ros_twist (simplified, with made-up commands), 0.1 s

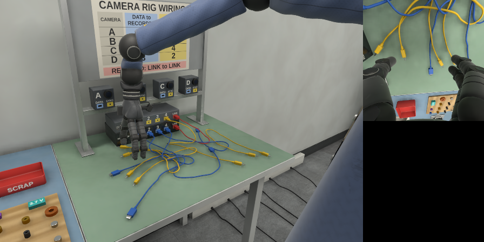R 825 72 870, -12 12 -99, -99 -1 12, 134, tips 0 -79 177, 15 77 178, -15 77 178. Base. Camera 63 336 1296, 78 -50 -38, -53 -85 2

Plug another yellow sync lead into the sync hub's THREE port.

twist: {linear: {x: 0.099, y: -0.014, z: -0.015}, angular: {x: 0.15, y: -0.17, z: 0.65}}
gripper: {position: 0.118}
thumb: {thumb_x: 0.000, thumb_y: 0.012, thumb_z: 0.007}
index: {index_x: 0.000, index_y: -0.025, index_z: 0.007}
middle: {middle_x: 0.000, middle_y: -0.035, middle_z: 0.007}
cmd_vel: {linear: {x: 0.000, y: 0.000}, angular: {z: 0.00}}
